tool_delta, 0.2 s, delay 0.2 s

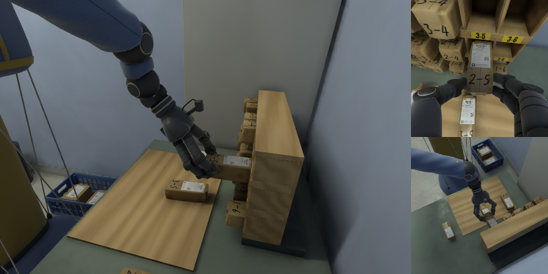R 24 335 492, 64 76 -11, -17 0 -99, 48, tips 0 -36 176, 15 35 178, -15 35 177. Base. Camera 503, 1 47 88, 100 -2 0

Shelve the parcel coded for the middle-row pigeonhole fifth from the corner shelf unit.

R533500530500500499486t500517496i500487497m500487497 B500500500
